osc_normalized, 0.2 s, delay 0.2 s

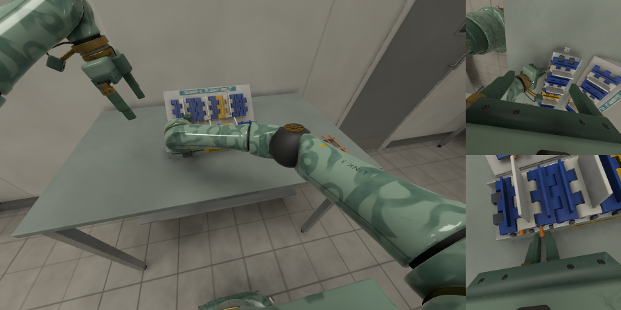R 637 62 903, 58 1 -82, 0 -100 -1, 10. L 617 175 1128, 0 -21 -98, 100 0 0, 110. Base. Head -11 46. Camera 158 -16 1343, 68 -14 -72, -20 -98 0

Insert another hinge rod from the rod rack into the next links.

[0.000, 0.000, 0.000, 0.000, 0.004, 0.002, 0.54, 0.000, 0.000, 0.000, 0.000, 0.000, 0.000, -1.00, 0.000, 0.000, 0.000, 0.000, 0.000]
